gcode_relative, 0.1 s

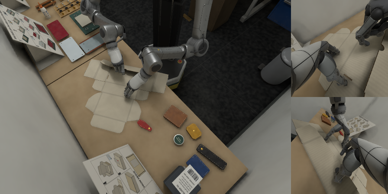R 563 -32 843, 14 12 -98, 73 66 19, 33, tips 14 15 120, 17 81 123, 6 47 80, -11 43 71. L 632 82 818, -4 -16 -99, -91 41 -3, 103, tips 9 6 133, 25 -112 135, 4 -115 135, -11 -113 131. Base. Camera 968 371 1654, -34 -22 -91, -44 90 -5

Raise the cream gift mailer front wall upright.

T1 G91 G1 X0.0 Y0.0 Z0.0 A0.0 B0.0 C0.0 S18.0
T2 G91 G1 X0.0 Y0.0 Z0.0 A0.0 B0.0 C0.0 S88.4
